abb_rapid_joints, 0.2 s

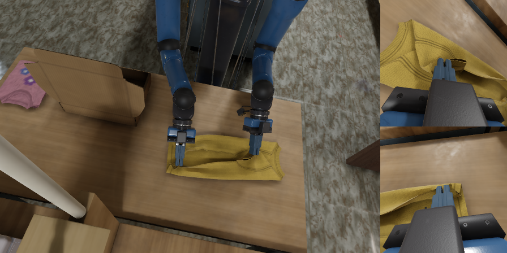R joints -30 7 101 -13 -57 15, 591 34 43, 76 23 -61, 29 -96 0, 3. L joints 4 -21 132 -11 -62 36, 458 279 53, 73 22 -64, 50 -82 29, 4. Torso joints 628. Base. Camera 929 99 901, -49 -8 -87, -32 94 10
T_ROB_R: MoveAbsJ [-30.2,7.2,100.7,-12.7,-57.0,15.4], vmax, fine, tool0;
T_ROB_R: g_MoveTo 2.8;
T_ROB_L: MoveAbsJ [3.9,-21.0,131.6,-10.9,-61.7,35.7], vmax, fine, tool0;
T_ROB_L: g_MoveTo 3.5;
Set_torso [628.2];
Set_base [0.0,0.0,0.0];

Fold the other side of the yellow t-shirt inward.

T_ROB_R: MoveAbsJ [-30.4,6.7,100.9,-13.0,-56.5,15.8], vmax, fine, tool0;
T_ROB_R: g_MoveTo 0.0;
T_ROB_L: MoveAbsJ [3.6,-23.0,131.1,-11.7,-58.9,38.1], vmax, fine, tool0;
T_ROB_L: g_MoveTo 2.8;
Set_base [-0.1,0.0,0.0];
